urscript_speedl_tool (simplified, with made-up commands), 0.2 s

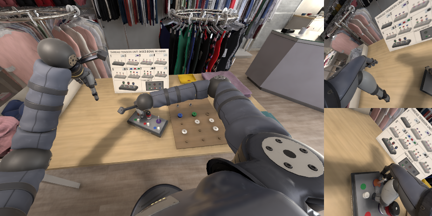R -131 511 415, -1 100 2, -43 -2 90, 11, tips 18 29 106, 18 65 108, 6 45 63, -10 42 56, -22 42 51. L -305 309 391, 0 100 0, 47 0 -88, 96, tips 15 12 123, 21 -106 124, 4 -106 125, -13 -107 122, -28 -104 102. Base. Camera 547, 0 74 67, 100 0 0

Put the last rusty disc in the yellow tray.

right: speedl(in_tool([0.001, -0.004, -0.017, 0.00, 0.00, 0.00]), a=5)
right: rq_move(255)
right: set_thumb([0.000, 0.000, 0.000])
right: set_index([0.000, 0.000, 0.000])
right: set_middle([0.000, 0.000, 0.000])
right: set_ring([0.000, 0.000, 0.000])
right: set_little([0.000, 0.000, 0.000])
left: speedl(in_tool([0.000, 0.000, 0.000, 0.00, 0.00, 0.00]), a=5)
left: rq_move(0)
left: set_thumb([0.000, 0.000, 0.000])
left: set_index([0.000, 0.000, 0.000])
left: set_middle([0.000, 0.000, 0.000])
left: set_ring([0.000, 0.000, 0.000])
left: set_little([0.000, 0.000, 0.000])
set_base([0.000, 0.000, 0.00])
